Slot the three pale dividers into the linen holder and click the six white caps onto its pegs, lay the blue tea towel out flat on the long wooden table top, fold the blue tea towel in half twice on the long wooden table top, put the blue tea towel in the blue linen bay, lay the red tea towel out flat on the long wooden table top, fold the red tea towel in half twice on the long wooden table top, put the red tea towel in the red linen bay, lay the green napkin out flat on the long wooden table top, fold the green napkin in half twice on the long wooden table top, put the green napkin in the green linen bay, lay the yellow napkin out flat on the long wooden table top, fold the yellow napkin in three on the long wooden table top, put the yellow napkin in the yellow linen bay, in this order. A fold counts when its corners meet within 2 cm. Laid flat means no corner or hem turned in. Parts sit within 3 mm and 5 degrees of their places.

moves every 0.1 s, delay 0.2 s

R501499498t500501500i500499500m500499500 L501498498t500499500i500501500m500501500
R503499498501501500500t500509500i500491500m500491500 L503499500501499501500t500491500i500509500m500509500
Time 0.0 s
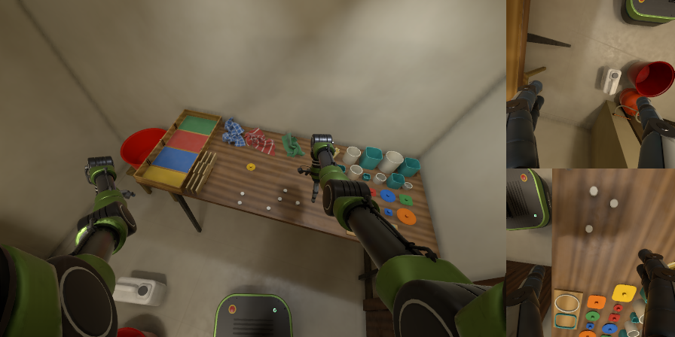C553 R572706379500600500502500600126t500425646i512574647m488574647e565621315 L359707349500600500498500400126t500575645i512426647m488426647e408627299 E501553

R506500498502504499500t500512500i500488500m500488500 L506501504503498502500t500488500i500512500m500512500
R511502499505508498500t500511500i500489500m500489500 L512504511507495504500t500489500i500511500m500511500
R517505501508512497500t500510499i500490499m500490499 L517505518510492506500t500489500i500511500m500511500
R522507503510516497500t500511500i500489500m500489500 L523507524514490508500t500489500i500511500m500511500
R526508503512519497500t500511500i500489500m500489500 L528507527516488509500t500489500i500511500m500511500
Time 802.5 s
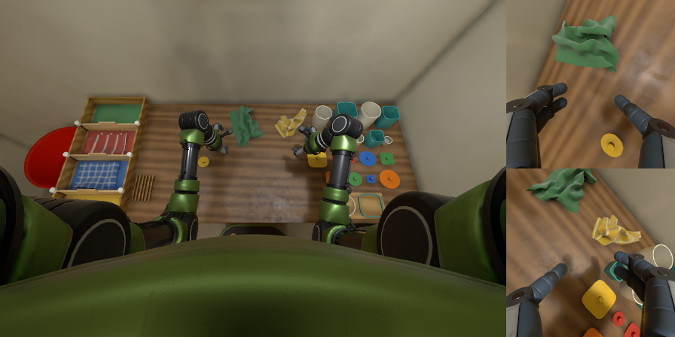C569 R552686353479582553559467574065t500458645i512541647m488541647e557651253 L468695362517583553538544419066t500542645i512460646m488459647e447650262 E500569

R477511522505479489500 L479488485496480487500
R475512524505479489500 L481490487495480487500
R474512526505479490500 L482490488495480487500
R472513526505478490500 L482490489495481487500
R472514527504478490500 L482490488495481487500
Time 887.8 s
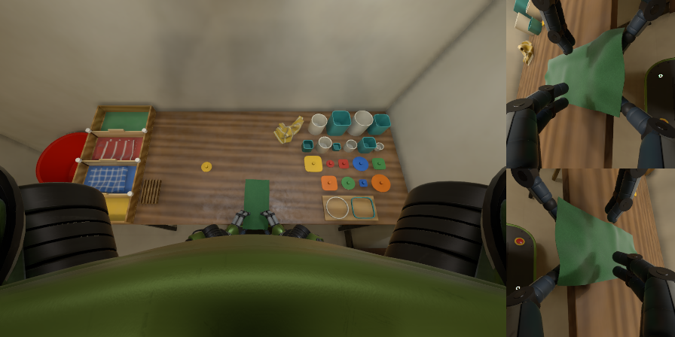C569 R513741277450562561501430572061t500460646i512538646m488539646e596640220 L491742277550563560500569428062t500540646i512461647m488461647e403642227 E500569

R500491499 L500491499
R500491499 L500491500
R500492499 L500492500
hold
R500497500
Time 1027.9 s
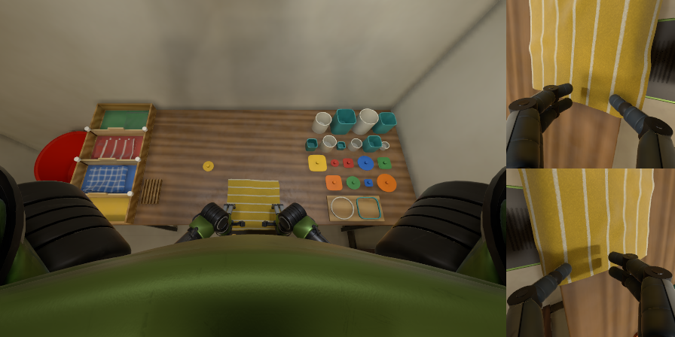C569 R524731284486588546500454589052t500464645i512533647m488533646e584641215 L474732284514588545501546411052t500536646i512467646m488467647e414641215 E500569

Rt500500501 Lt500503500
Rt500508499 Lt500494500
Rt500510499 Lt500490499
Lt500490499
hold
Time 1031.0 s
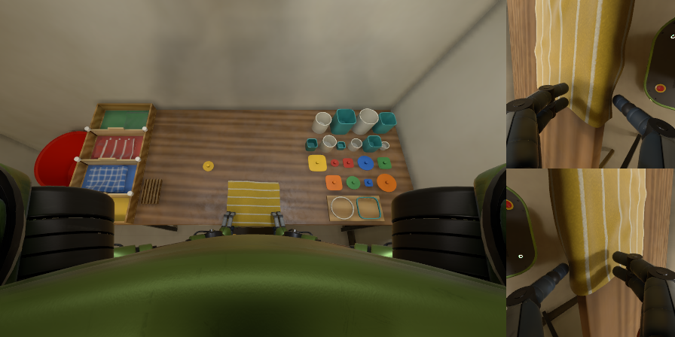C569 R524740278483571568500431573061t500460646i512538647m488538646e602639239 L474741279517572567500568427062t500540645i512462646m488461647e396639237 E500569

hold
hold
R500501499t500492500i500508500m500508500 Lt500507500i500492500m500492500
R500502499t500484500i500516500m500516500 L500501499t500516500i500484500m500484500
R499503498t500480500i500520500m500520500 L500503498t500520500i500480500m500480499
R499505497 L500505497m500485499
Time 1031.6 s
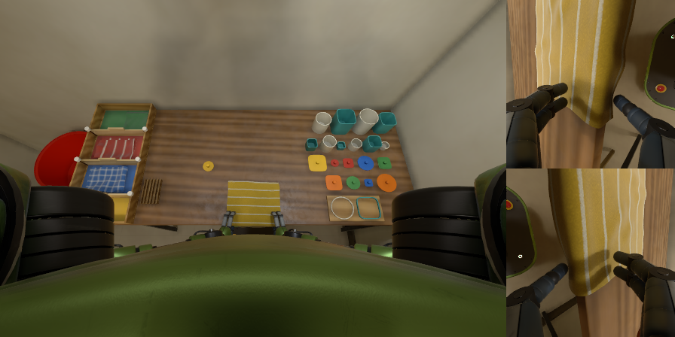C569 R524740278483571568500431573068t500457646i512542647m488542647e602639238 L474741279517572567500568427069t500543645i512458647m488458647e396639237 E500569

R499507495 L500507496
R500508494 L500508495m500497500
R500508494 L500508494
R501508494 L500507494
R500506495 L500506495
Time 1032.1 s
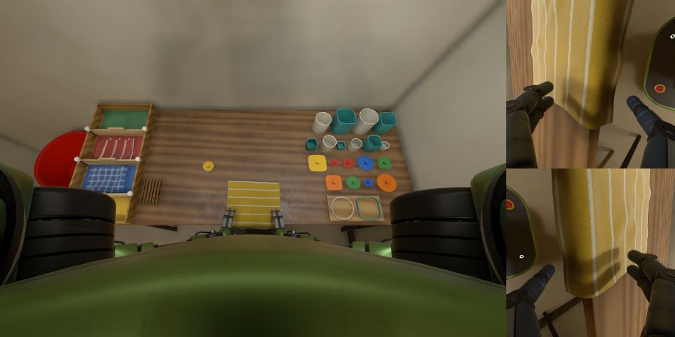C569 R524743277483571568500431572102t500439646i512559647m488559647e602639241 L474743277518572567501568427104t500561645i512441647m488440646e397639239 E500569

R500504496 L500504496
L500503497
L500501498
hold
hold
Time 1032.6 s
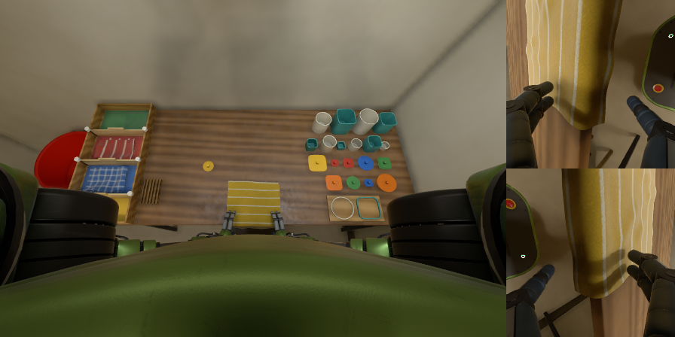C569 R524745275483571568500431572103t500439646i512559647m488559647e601640245 L474745276517572567501568427104t500561645i512441647m488440647e397640243 E500569

hold
R500501499 L500501499
R500502500 L500502500
R499502501 L500502501
R499502503 L500502502
R499501504 L500501504
R500500506 L500501505
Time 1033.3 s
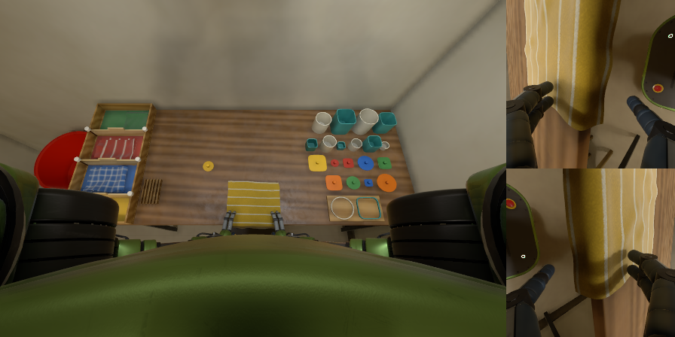C569 R524745276483571568500431573103t500439646i512559647m488559647e601640245 L474746276517572567501568427104t500561645i512441647m488440647e397640243 E500569

R500500506 L500500506
R500500507 L500500506
R500500506 L500500505
R500500506 L501500505
hold
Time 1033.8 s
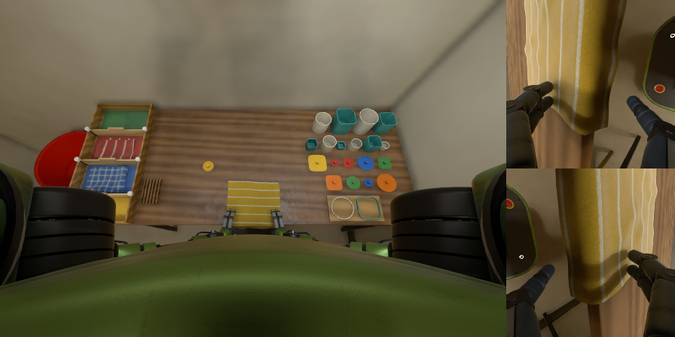C569 R524745278483571568500431573103t500439646i512559647m488559647e600640241 L474746278517572567501568427104t500561645i512441647m488440647e398640239 E500569

hold
hold
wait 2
R500500501 L500500501
R500501502 L500501501
R501501503 L500501503
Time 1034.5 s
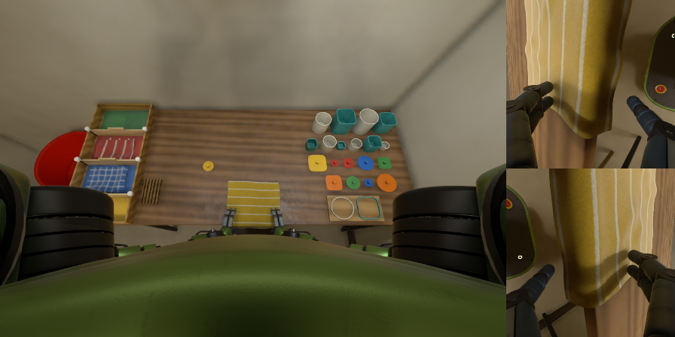C569 R524745279483571568500431573103t500439646i512559647m488559647e599640238 L475746279517572567501568427104t500561645i512441647m488440647e399641237 E500569

R501501504 L500501504
R501500505 L500500505
R500500506 L500500506
R500500506 L500500506
R500500505 L500500505
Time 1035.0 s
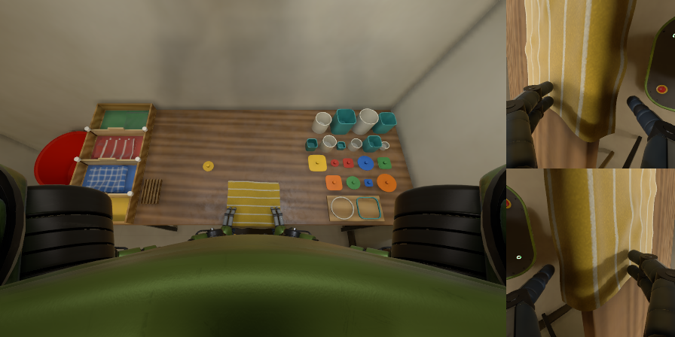C569 R524746281483571568500431573103t500439646i512559647m488559647e598641235 L475746280517572567500568427104t500561645i512441647m488440647e400641235 E500569

hold
hold
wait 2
R500497499 L499498498
R500495496 L499496496
R500495492 L499496492
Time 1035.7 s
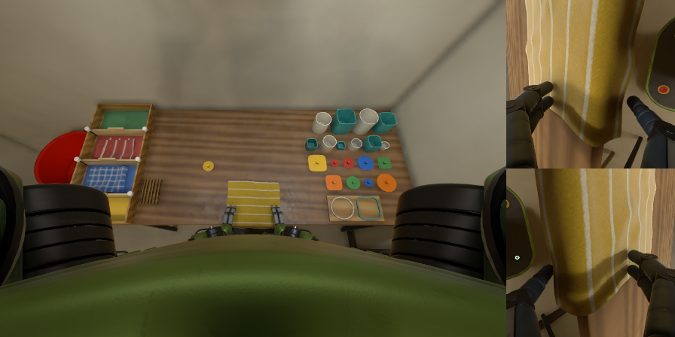C569 R524746282483571568500431573103t500439646i512559647m488559647e596641232 L475746282517572567500568427104t500561645i512441647m488440647e402641232 E500569

R500497488 L500496490
R500499487 L500498489
R500500487 L500500489
R500502490 L500502492
R500503493 L500504494
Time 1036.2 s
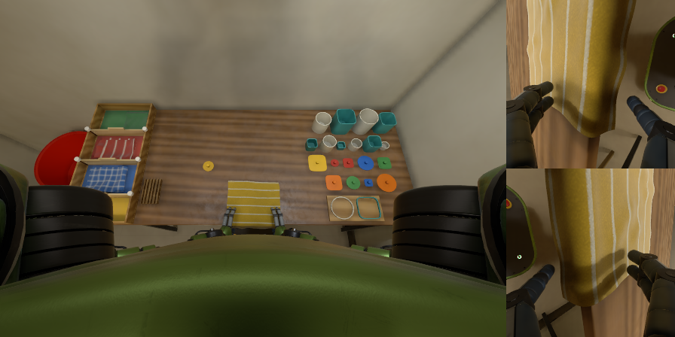C569 R524744279483571568500431573103t500439646i512559647m488559647e599640238 L474745279517572567500568427104t500561645i512441647m488440647e399640236 E500569

R500504496 L500504496
R500504498 L500504497
hold
hold
hold
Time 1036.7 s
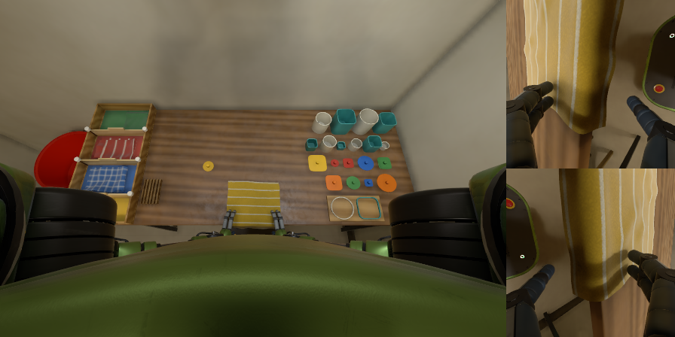C569 R524746276483571568500431573103t500439646i512559647m488559647e600640243 L474746277517572567501568427104t500561645i512441647m488440647e398640241 E500569

R500500499
Lm500502500
hold
hold
R500500501 L500500501
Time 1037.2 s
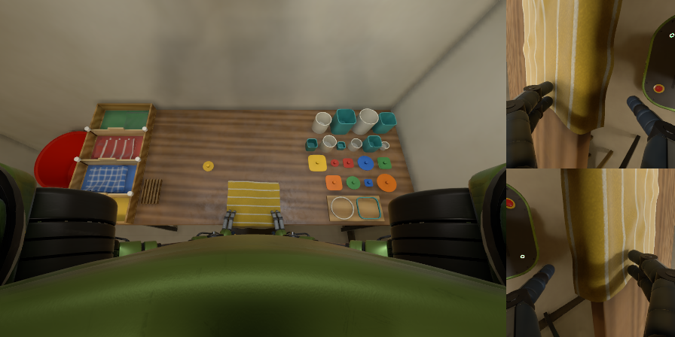C569 R524746276483571568500431573103t500439646i512559647m488560646e600640243 L474747277517572567500568427104t500561645i512441647m488439646e398640242 E500569

R500500502 L500500502m500502501
R500500503 L500500503m500503501
R500500503 L500500503
R500501504 L500500504
R500501504
hold
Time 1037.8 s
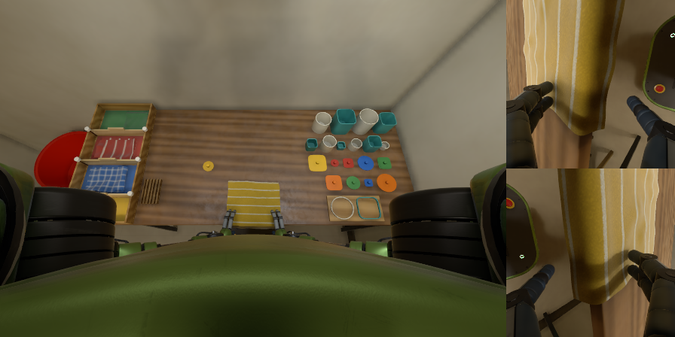C569 R524746277483571568500431573103t500439646i512559647m488560646e600640242 L474747278517572567500568427104t500561645i512441647m488439646e398641240 E500569

L500500501
hold
hold
hold
Lm500503500
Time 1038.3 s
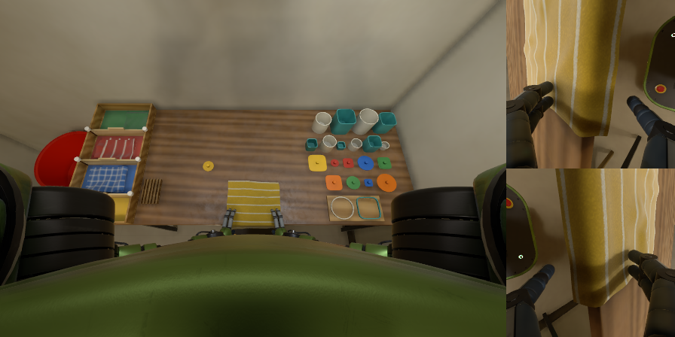C569 R524746278483571568500431572103t500439646i512559647m488561646e599640240 L474747279517572567501568427104t500561645i512441647m488440647e399641238 E500569

Rm500499501
R500500501 L500501501
R500500502 Lm500503501
R500500503 L500501502
R500500503m500498500 L500501503
R500500504 L500500504
R500499504m500498500 L500500504
R500498503 L500499503
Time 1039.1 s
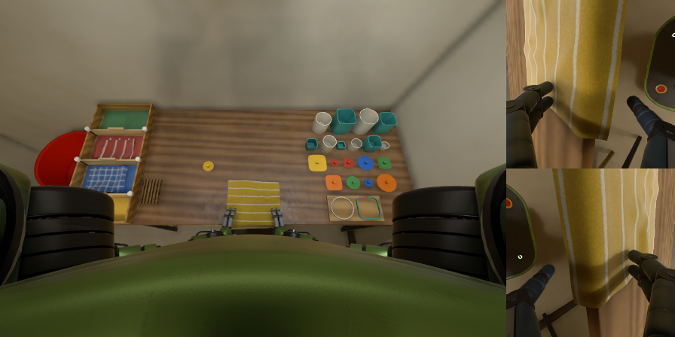C569 R524746279483571568500431572103t500439646i512559647m488561647e599641238 L474747279517572568500569427104t500561645i512441647m488439646e399641237 E500569

R499496502 L500497502m500504501
R499495501 L500495501
R499494500 L500494501
R500495500m500501500 Lm500501500
Lm500498499
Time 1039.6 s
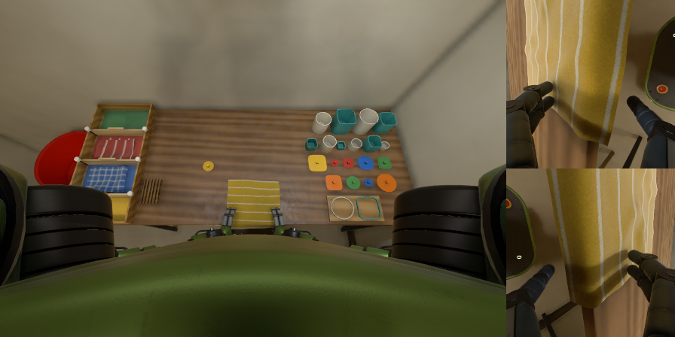C569 R524745280483571568500431573103t500439646i512559647m488559647e598640236 L474746280517572567500568427103t500561645i512441647m488442647e400641235 E500569

Lm500497499
hold
hold
hold
hold
